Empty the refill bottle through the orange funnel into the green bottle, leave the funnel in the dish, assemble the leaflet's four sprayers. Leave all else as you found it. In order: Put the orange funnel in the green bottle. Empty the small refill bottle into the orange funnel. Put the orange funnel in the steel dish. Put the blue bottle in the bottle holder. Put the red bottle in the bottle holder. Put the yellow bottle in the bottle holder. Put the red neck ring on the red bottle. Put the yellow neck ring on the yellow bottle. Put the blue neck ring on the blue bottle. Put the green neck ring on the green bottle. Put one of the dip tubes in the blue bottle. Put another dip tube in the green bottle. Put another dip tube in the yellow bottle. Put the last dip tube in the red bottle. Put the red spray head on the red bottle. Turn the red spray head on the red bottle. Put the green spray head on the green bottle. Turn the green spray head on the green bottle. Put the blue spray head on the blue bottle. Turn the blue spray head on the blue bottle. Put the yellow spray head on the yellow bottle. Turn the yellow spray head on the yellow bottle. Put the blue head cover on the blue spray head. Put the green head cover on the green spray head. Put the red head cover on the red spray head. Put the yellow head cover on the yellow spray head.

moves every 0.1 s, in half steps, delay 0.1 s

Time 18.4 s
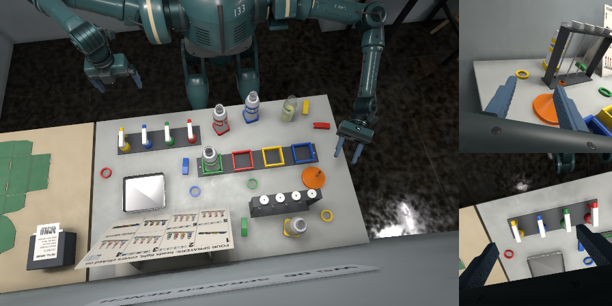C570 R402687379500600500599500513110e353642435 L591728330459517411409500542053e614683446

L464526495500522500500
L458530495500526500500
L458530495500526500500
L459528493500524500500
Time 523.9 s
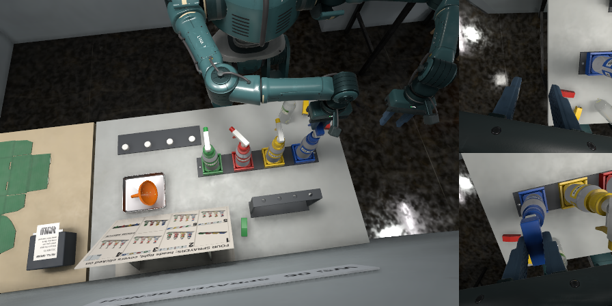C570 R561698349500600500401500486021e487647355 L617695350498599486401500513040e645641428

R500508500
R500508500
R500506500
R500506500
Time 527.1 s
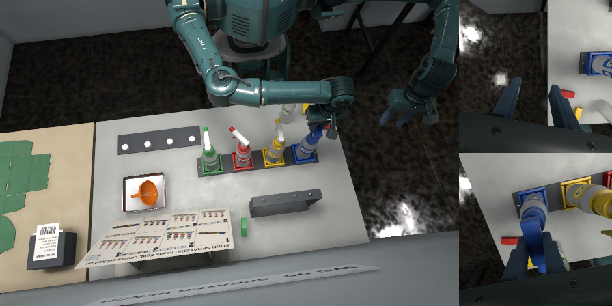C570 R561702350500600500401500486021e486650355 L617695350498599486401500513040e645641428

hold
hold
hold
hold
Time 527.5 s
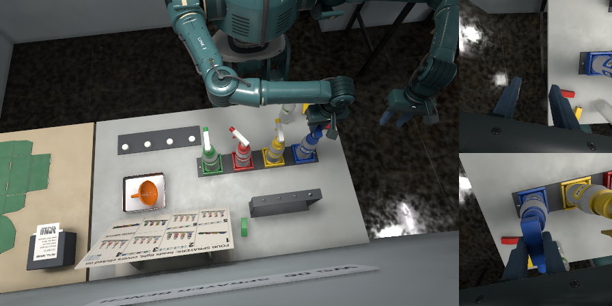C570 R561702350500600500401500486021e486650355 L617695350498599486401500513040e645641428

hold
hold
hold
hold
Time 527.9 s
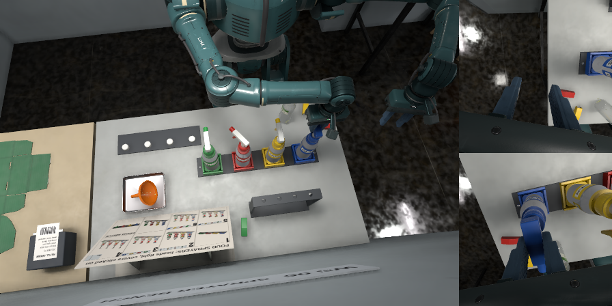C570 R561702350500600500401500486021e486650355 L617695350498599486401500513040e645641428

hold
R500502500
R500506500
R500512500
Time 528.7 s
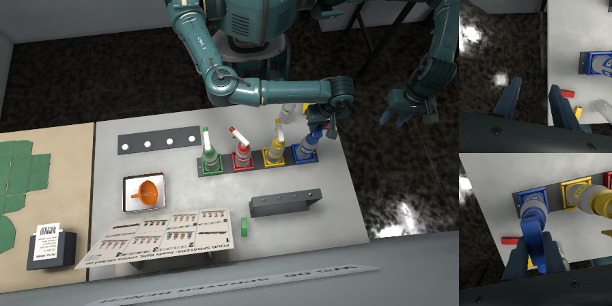C570 R561702350500600500401500486021e486650355 L617694350498599486401500513040e645641428

hold
hold
hold
hold
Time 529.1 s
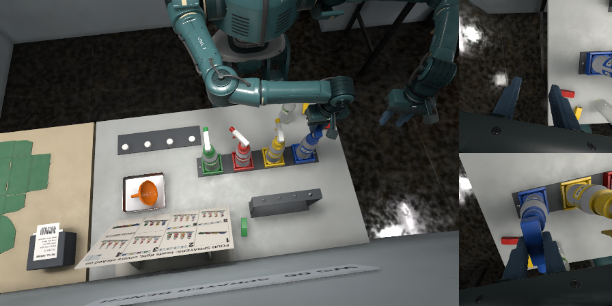C570 R561702350500600500401500486021e487650355 L617695350498599486401500513040e645641428

hold
hold
hold
hold
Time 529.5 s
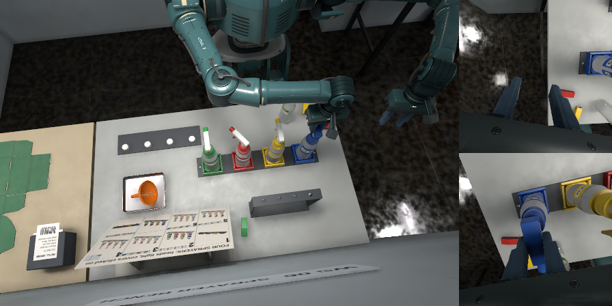C570 R561702350500600500401500486021e487650355 L617695350498599486401500513040e645641428

hold
hold
hold
hold
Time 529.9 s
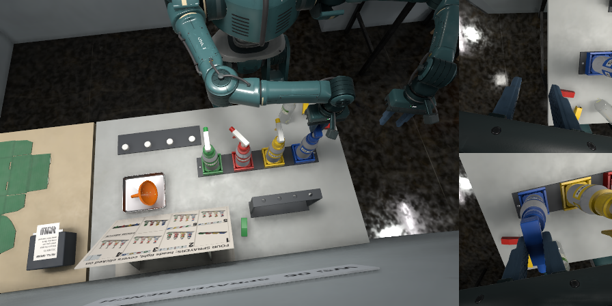C570 R561702350500600500401500486021e487650355 L617694350498599486401500513040e645641428

hold
hold
hold
hold
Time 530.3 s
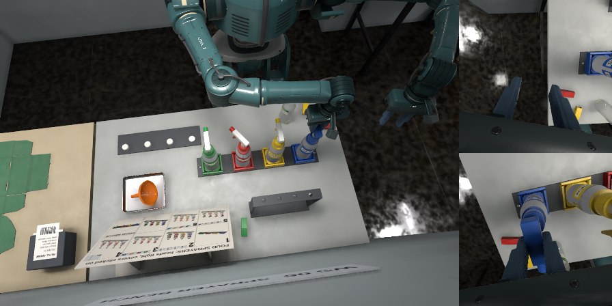C570 R561702350500600500401500486021e487650355 L617694350498599486401500513040e645641428

hold
hold
hold
hold
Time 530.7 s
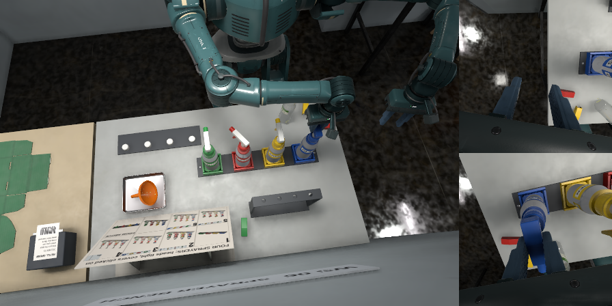C570 R561702350500600500401500486021e487650355 L617694350498599486401500513040e645641428

hold
hold
hold
hold
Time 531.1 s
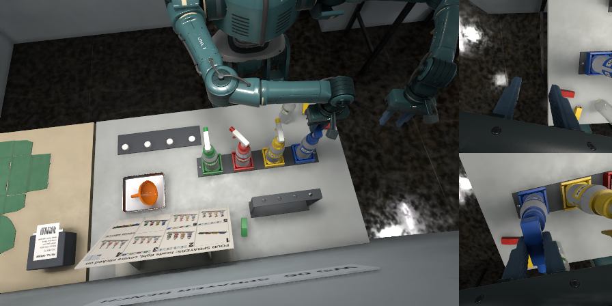C570 R561702350500600500401500486021e487650355 L617694350498599486401500513040e645641428

hold
hold
hold
hold
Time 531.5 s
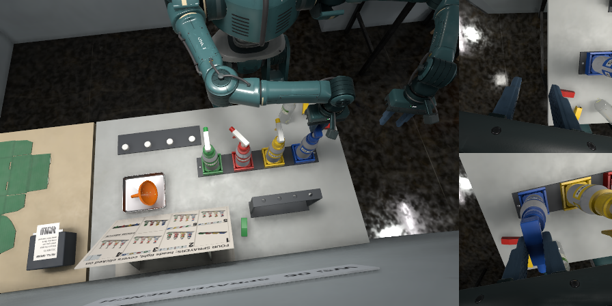C570 R561702350500600500401500486021e487650355 L617694350498599486401500513040e645641428

hold
hold
hold
hold
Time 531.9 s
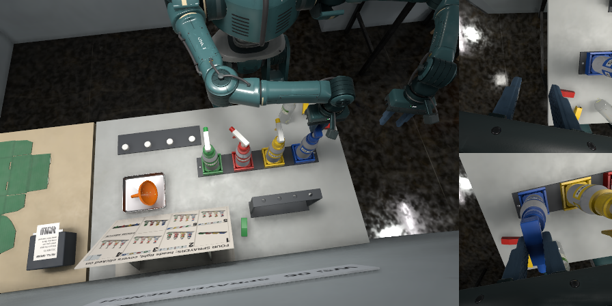C570 R561702350500600500401500486021e487650355 L617694350498599486401500513040e645641428

hold
hold
hold
hold
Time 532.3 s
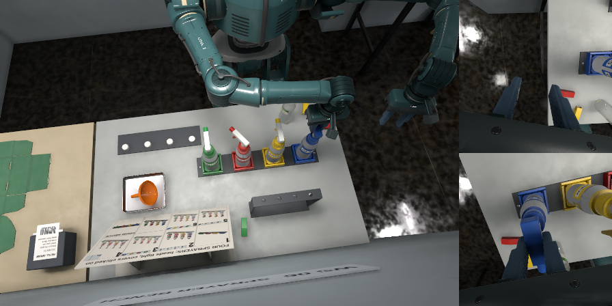C570 R561702350500600500401500486021e487650355 L617694350498599486401500513040e645641428

hold
hold
hold
hold
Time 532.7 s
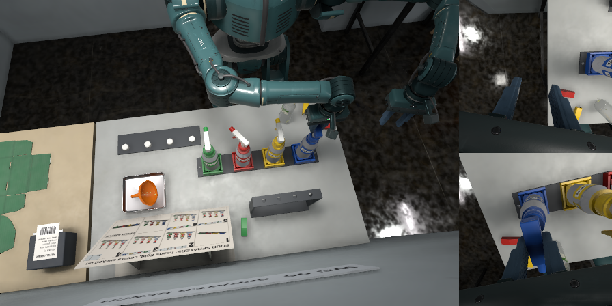C570 R561702350500600500401500486021e487650355 L617694350498599486401500513040e645641428

hold
hold
hold
hold
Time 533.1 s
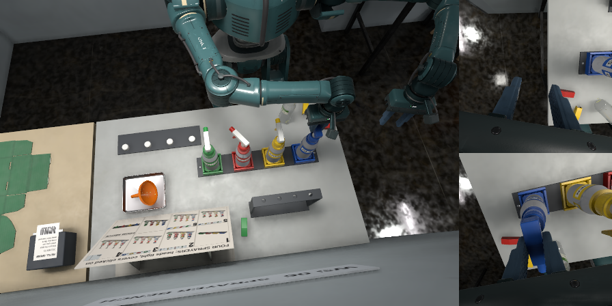C570 R561702350500600500401500486021e487650355 L617694350498599486401500513040e645641428

hold
hold
hold
hold
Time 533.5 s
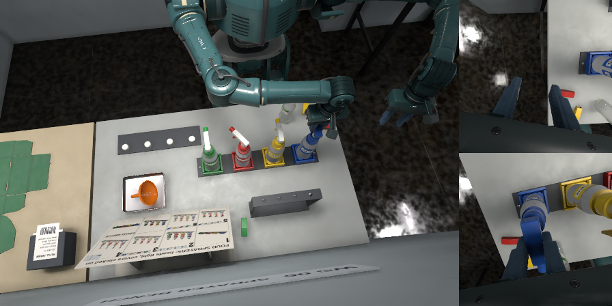C570 R561702350500600500401500486021e487650355 L617694350498599486401500513040e645641428

hold
hold
hold
R500510500
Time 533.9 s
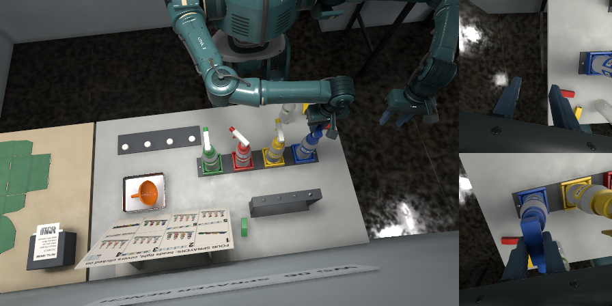C570 R561702350500600500401500486021e487650355 L617694350498599486401500513040e645641428

R500506500
R500504500
R500500500
hold
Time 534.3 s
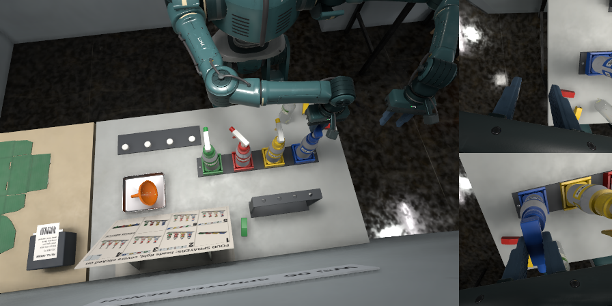C570 R561702350500600500401500486021e487650355 L617695350498599486401500513040e645642428

hold
hold
hold
hold
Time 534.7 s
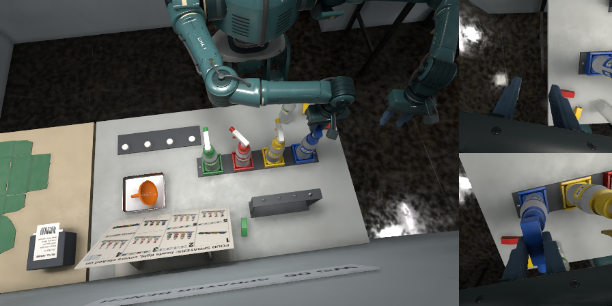C570 R561702350500600500401500486021e487650355 L617695350498599486401500513040e645641428

hold
hold
hold
hold
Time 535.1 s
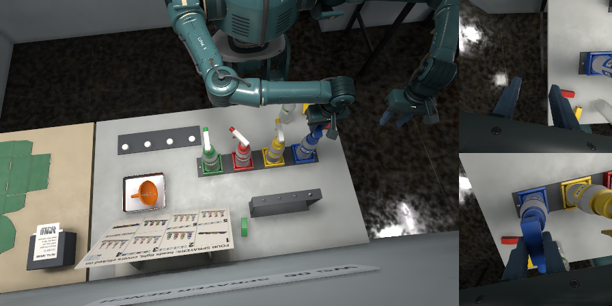C570 R561702350500600500401500486021e487650355 L617695350498599486401500513040e645641428

hold
hold
hold
hold
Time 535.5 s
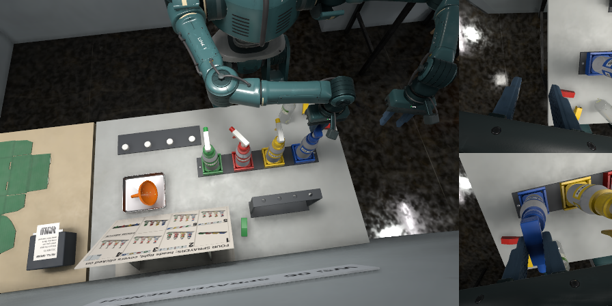C570 R561702350500600500401500486021e487650355 L617695350498599486401500513040e645641428

hold
hold
hold
hold
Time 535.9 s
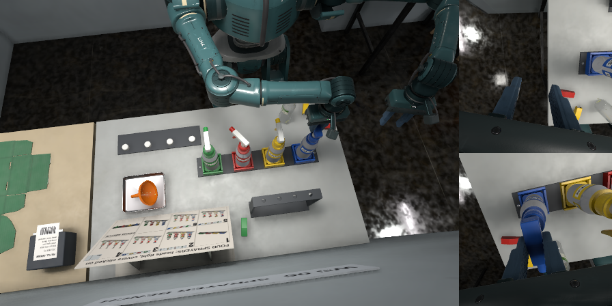C570 R561702350500600500401500486021e487650355 L617695350498599486401500513040e645641428

hold
hold
hold
hold
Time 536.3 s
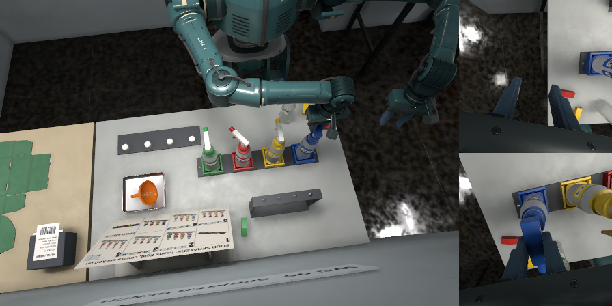C570 R561702350500600500401500486021e487650355 L617695350498599486401500513040e645641428

hold
hold
hold
hold
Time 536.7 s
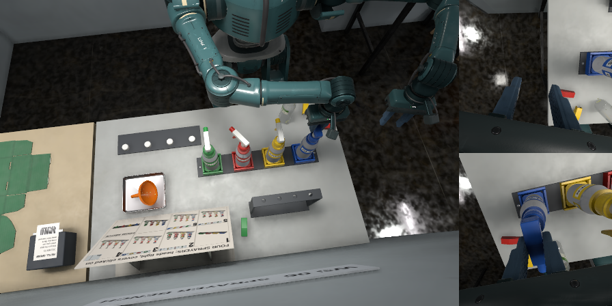C570 R561702350500600500401500486021e487650355 L617695350498599486401500513040e645641428

hold
hold
hold
hold
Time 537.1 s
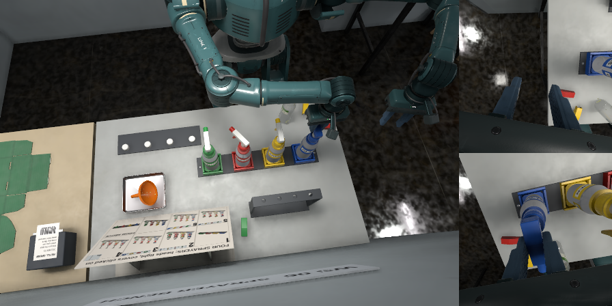C570 R561702350500600500401500486021e487650355 L617695350498599486401500513040e645641428

hold
hold
hold
hold
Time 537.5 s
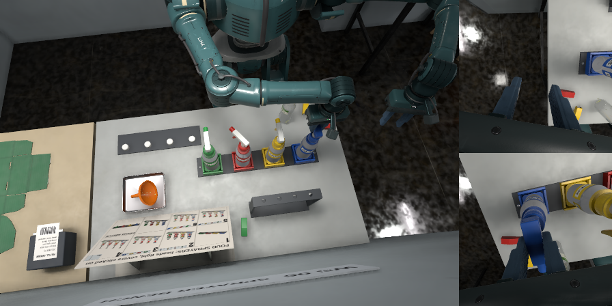C570 R561702350500600500401500486021e487650355 L617695350498599486401500513040e645641428

hold
hold
hold
hold
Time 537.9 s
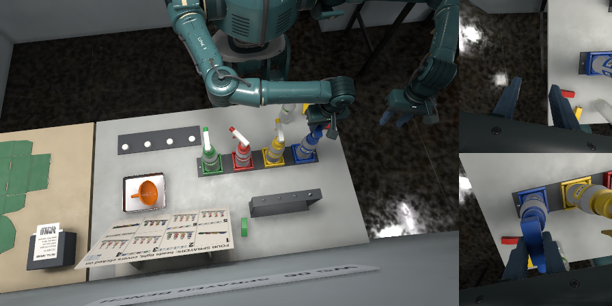C570 R561702350500600500401500486021e487650355 L617695350498599486401500513040e645641428

hold
hold
hold
hold
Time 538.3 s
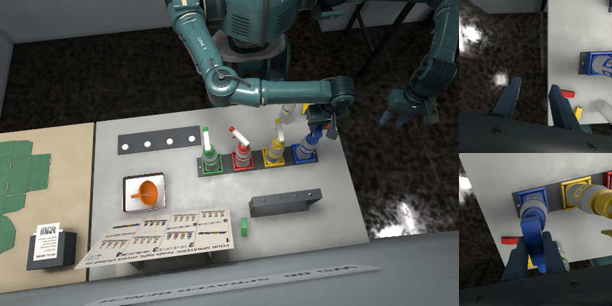C570 R561702350500600500401500486021e487650355 L617695350498599486401500513040e645641428

hold
hold
hold
hold
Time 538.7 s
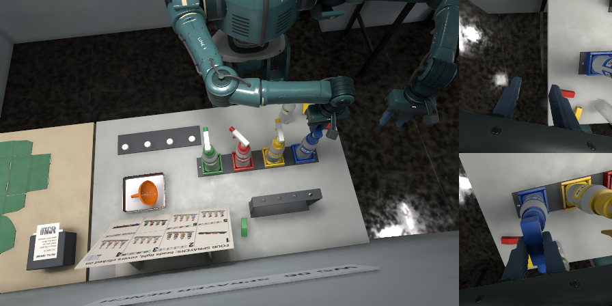C570 R561702350500600500401500486021e487650355 L617695350498599486401500513040e645641428

hold
hold
hold
hold
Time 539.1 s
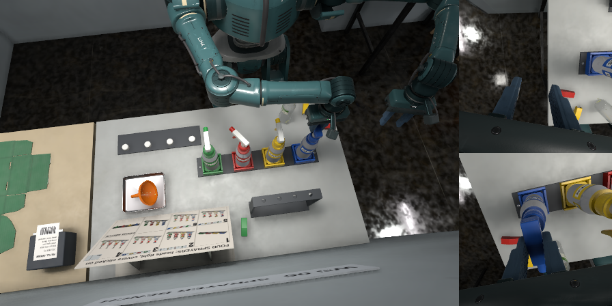C570 R561702350500600500401500486021e487650355 L617695350498599486401500513040e645641428

hold
hold
hold
hold
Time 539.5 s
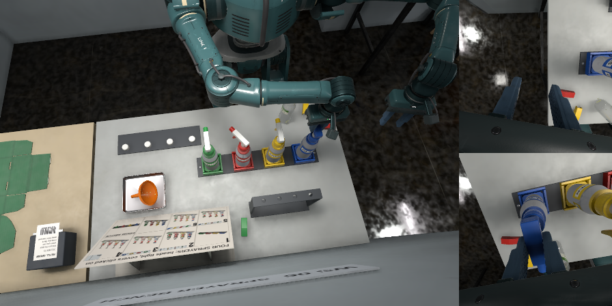C570 R561702350500600500401500486021e487650355 L617695350498599486401500513040e645641428

hold
hold
hold
R500496500
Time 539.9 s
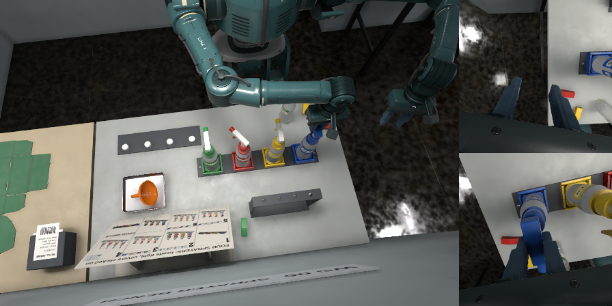C570 R561702350500600500401500486021e487650355 L617695350498599486401500513040e645641428

R500492500
hold
hold
hold
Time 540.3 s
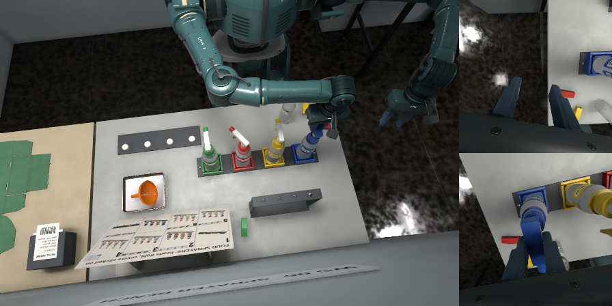C570 R561701350500600500401500486021e487649355 L617695350498599486401500513040e645641428

hold
hold
hold
hold
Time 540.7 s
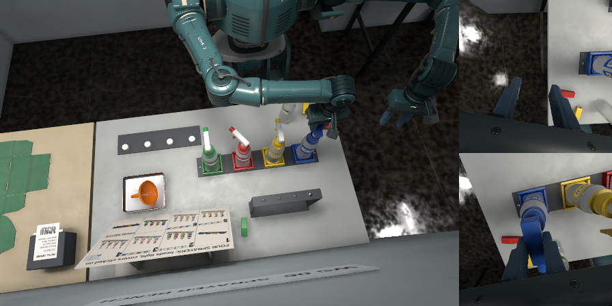C570 R561701350500600500401500486021e487649355 L617695350498599486401500513040e645641428

hold
hold
hold
hold
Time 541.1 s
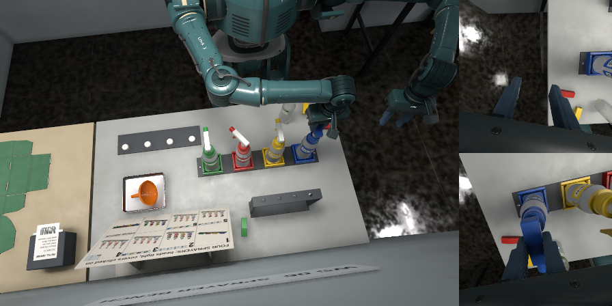C570 R561701350500600500401500486021e487649355 L617695350498599486401500513040e645641428

hold
hold
hold
hold
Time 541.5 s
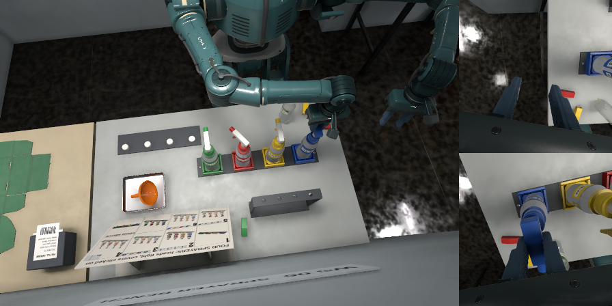C570 R561701350500600500401500486021e487649355 L617695350498599486401500513040e645641428

hold
hold
hold
hold
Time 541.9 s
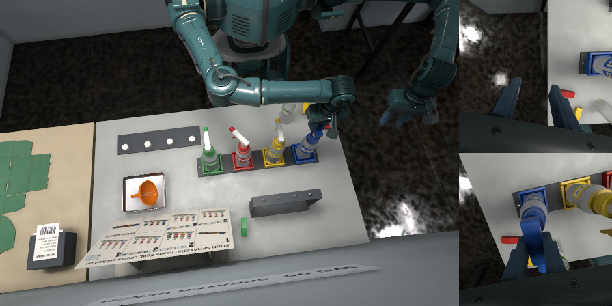C570 R561701350500600500401500486021e487649355 L617695350498599486401500513040e645641428

hold
hold
hold
hold
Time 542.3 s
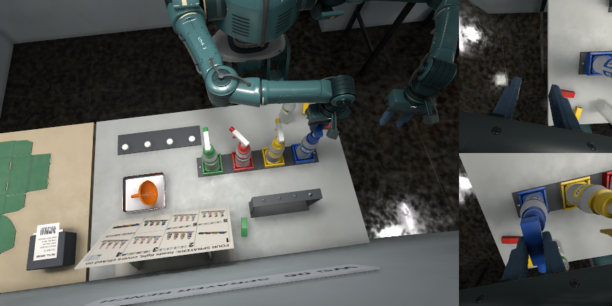C570 R561701350500600500401500486021e487649355 L617695350498599486401500513040e645641428

hold
hold
hold
hold
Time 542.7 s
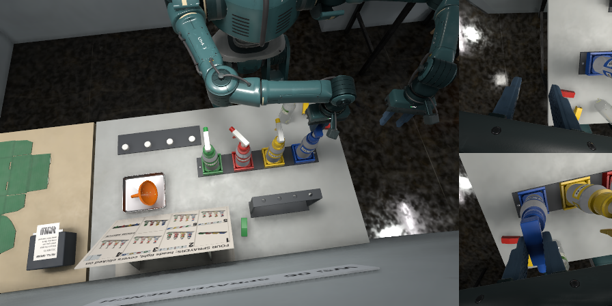C570 R561701350500600500401500486021e487649355 L617695350498599486401500513040e645641428

hold
hold
hold
hold
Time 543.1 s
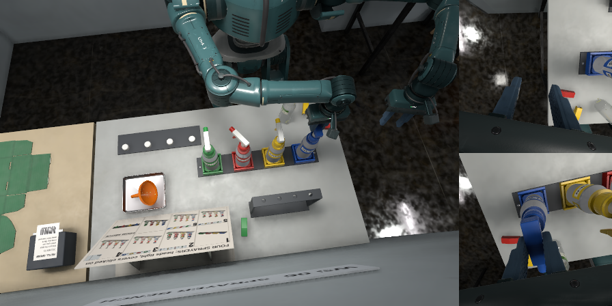C570 R561701350500600500401500486021e487649355 L617695350498599486401500513040e645641428

hold
hold
hold
hold
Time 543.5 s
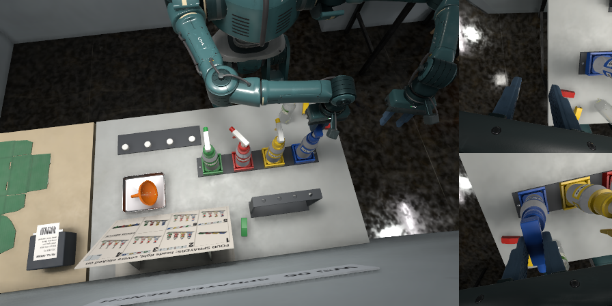C570 R561701350500600500401500486021e487649355 L617695350498599486401500513040e645641428

hold
hold
hold
hold
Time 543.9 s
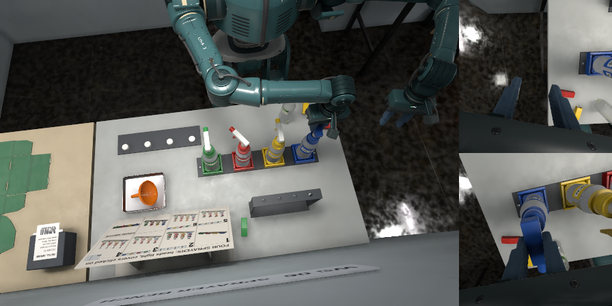C570 R561701350500600500401500486021e487649355 L617695350498599486401500513040e645641428

hold
hold
hold
hold
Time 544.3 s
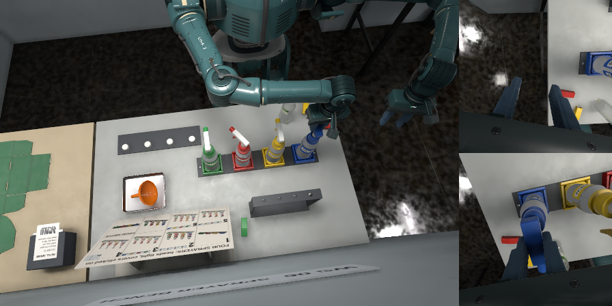C570 R561701350500600500401500486021e487649355 L617695350498599486401500513040e645641428

hold
hold
hold
hold
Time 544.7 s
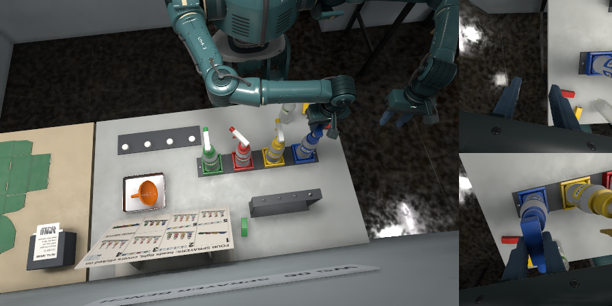C570 R561701350500600500401500486021e487649355 L617695350498599486401500513040e645641428

hold
hold
hold
hold
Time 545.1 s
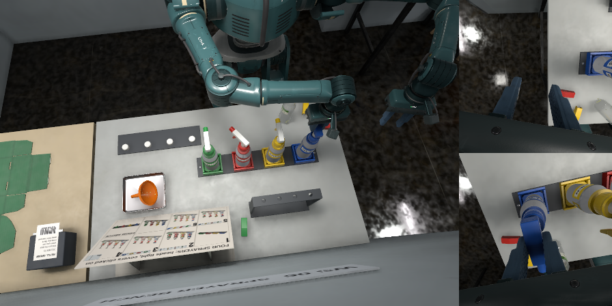C570 R561701350500600500401500486021e487649355 L617695350498599486401500513040e645641428

hold
hold
hold
hold
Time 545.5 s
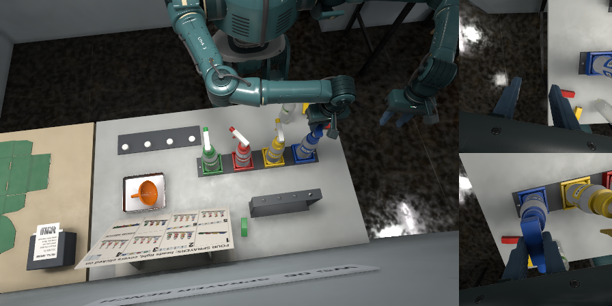C570 R561701350500600500401500486021e487649355 L617695350498599486401500513040e645641428

hold
hold
hold
hold
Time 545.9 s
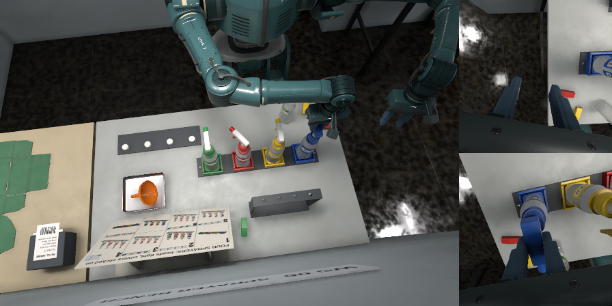C570 R561701350500600500401500486021e487649355 L617695350498599486401500513040e645641428

hold
hold
hold
hold
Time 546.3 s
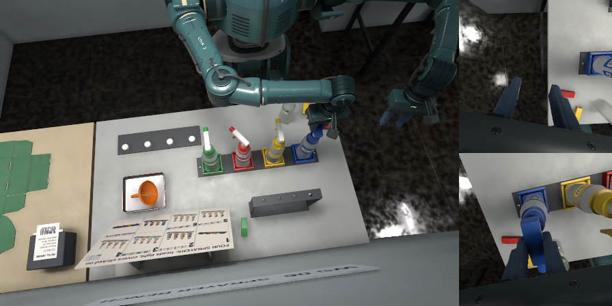C570 R561701350500600500401500486021e487649355 L617695350498599486401500513040e645641428

hold
hold
hold
hold
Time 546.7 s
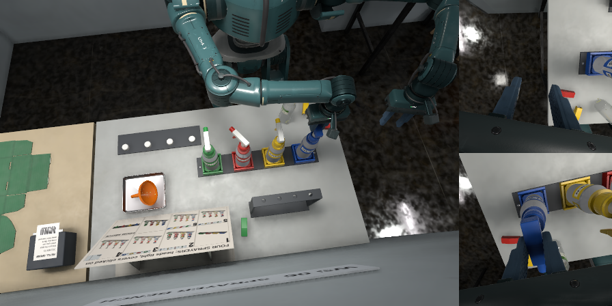C570 R561701350500600500401500486021e487649355 L617695350498599486401500513040e645641428

hold
hold
hold
hold
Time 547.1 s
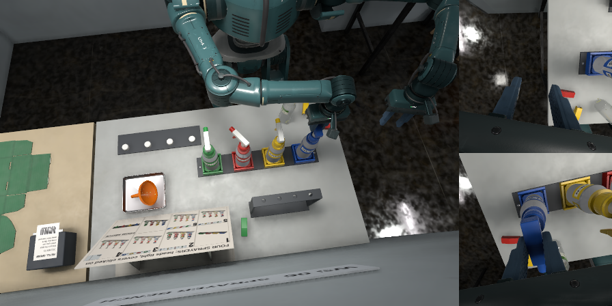C570 R561701350500600500401500486021e487649355 L617695350498599486401500513040e645641428

hold
hold
hold
hold
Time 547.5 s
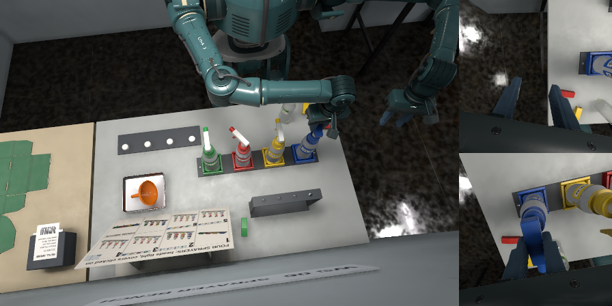C570 R561701350500600500401500486021e487649355 L617695350498599486401500513040e645641428

hold
hold
hold
hold
